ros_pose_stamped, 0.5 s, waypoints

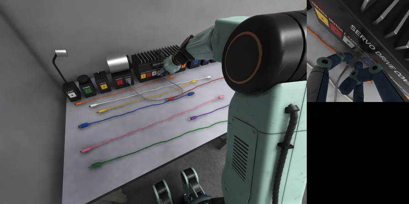R 633 -89 56, 60 19 -78, 32 -95 2, 16, tips 0 -22 146, -18 -10 96, -5 5 144. Base. Camera 89 181 466, 62 -24 -75, -37 -93 0
pose: {position: {x: 0.6327, y: -0.0894, z: 0.0556}, orientation: {x: -0.930, y: -0.158, z: -0.330, w: 0.044}}
gripper: {position: 0.0165}
thumb: {thumb_x: 0.0000, thumb_y: -0.0216, thumb_z: 0.1459}
index: {index_x: -0.0179, index_y: -0.0100, index_z: 0.0955}
middle: {middle_x: -0.0046, middle_y: 0.0048, middle_z: 0.1435}
base: {forward: 0.0000, left: 0.0000, turn_left: 0.000}

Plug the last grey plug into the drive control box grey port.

pose: {position: {x: 0.6366, y: -0.0887, z: 0.0551}, orientation: {x: -0.929, y: -0.158, z: -0.330, w: 0.044}}
gripper: {position: 0.0013}
thumb: {thumb_x: 0.0000, thumb_y: -0.0170, thumb_z: 0.1447}
index: {index_x: -0.0178, index_y: -0.0099, index_z: 0.0956}
middle: {middle_x: -0.0022, middle_y: -0.0022, middle_z: 0.1407}
